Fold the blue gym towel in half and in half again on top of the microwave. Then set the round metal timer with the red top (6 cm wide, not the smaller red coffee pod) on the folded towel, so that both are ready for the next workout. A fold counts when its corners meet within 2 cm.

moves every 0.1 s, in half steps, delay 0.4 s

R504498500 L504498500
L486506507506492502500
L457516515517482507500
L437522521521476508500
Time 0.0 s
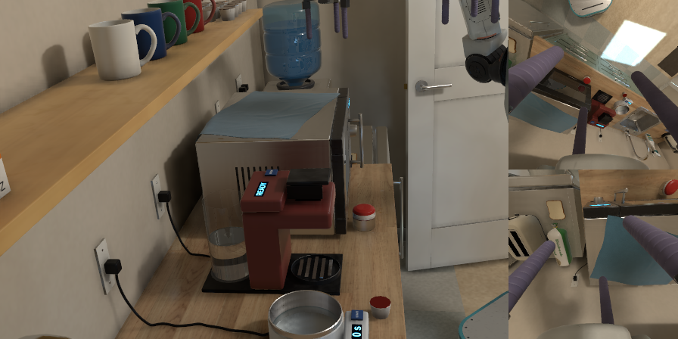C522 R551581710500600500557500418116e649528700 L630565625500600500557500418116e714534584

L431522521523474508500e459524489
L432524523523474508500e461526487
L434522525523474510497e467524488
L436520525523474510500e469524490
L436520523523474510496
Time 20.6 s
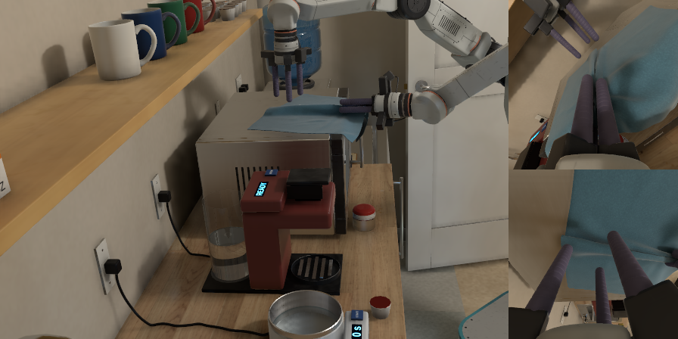C522 R512615662496600504590502544066e608557694 L548618643410506542539550577009e680561579

R504516500e489510511
R504514502
R504514502500500500494
R506508498
R508504495500500500490
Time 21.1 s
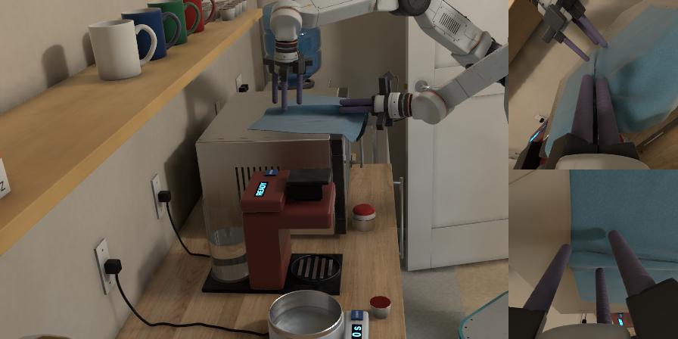C522 R511621664492599507594505533067e609555696 L548618643410506542539550577009e680561579

hold
R506504498500500500493
R506504498
R506504498500500500494
R508504497
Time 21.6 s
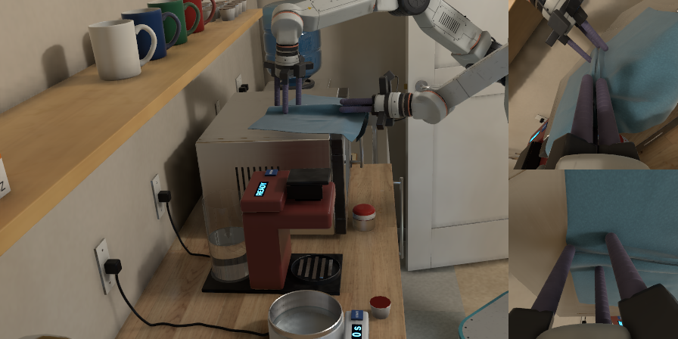C522 R511623664492599507594505533056e609555697 L548618643410506542539550577009e680561579

R508504497500500502493
R508504495
R506504496500498500494
R506504498
R506504498500500500494
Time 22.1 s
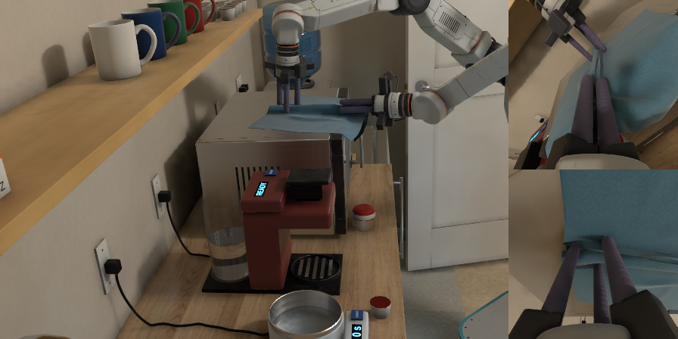C522 R512623664492599507594505533036e609554697 L548618643410506542539550577009e680561579

hold
R508504497500500500494
R508504497
R506504498500500500494
R508504495
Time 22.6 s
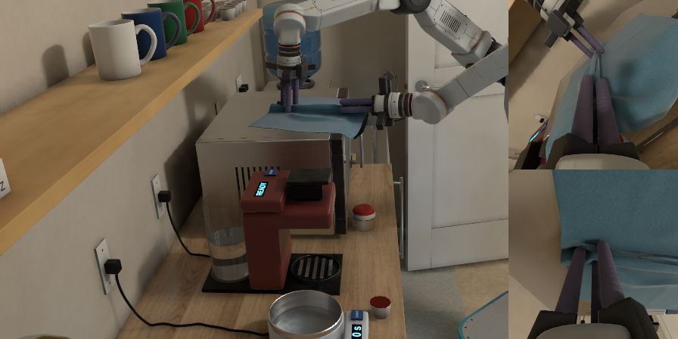C522 R513623663492599507594505534024e610554697 L548618643410506542539550577009e680561579

R508504497500500500497
hold
R504504500
R504504500500500500495
R504504500500500500495
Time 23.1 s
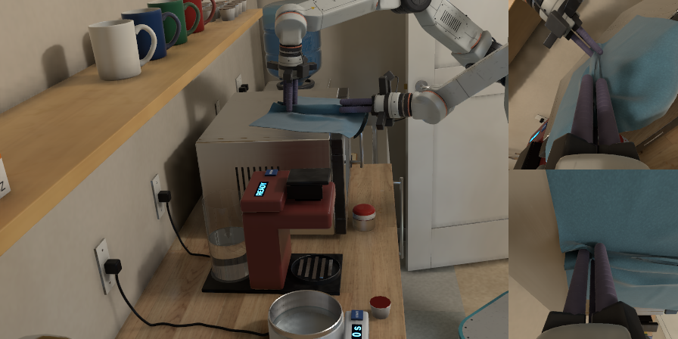C522 R514623663492599507594505534010e610553697 L548618643410506542539550577009e680561579

R504504498500500500495
hold
hold
hold
R504502500
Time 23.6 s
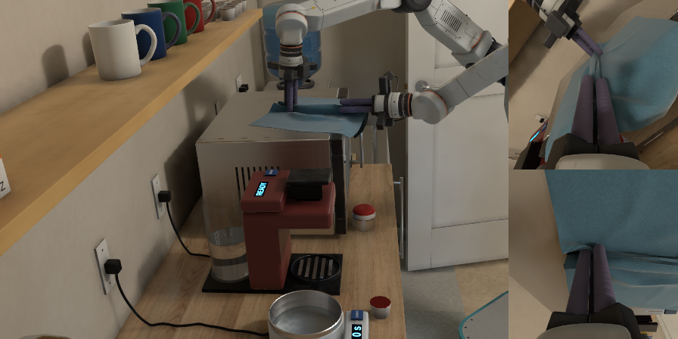C522 R514623662492599507594506534009e610553697 L548618643410506542539550577009e680561579

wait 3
R504500500
L504498500498500502500
R506498500 L504496500486502507500e497496512
R506494498500496502500 L504494500475502512500
R504492498500494504500 L504490500469502516500
R504490498500496504500 L504492502467502517500
R506490498500496504500 L502492500467502517500
R506490498502496504500 L502492500467502517500
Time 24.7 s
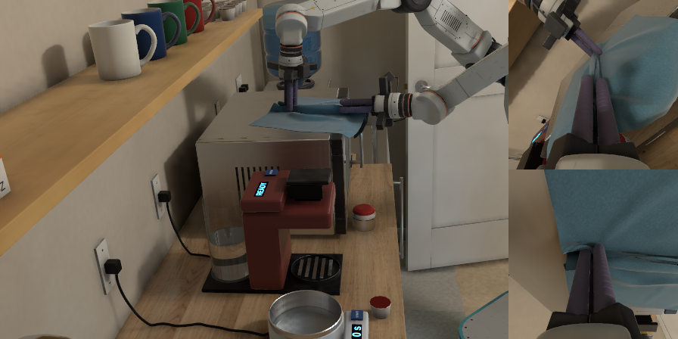C522 R514623662492599507594506534008e611553697 L548618643410505543538557573009e680559582

R506490498502496504500 L504494500467502517500
R506490498500496504500 L504492500467502517500
R504488498500496502500 L504492502467502515500e496490532
R504490498500496502500 L502492502469502514500e496492532
R504492498500496504500 L502494502469502516500e494494531
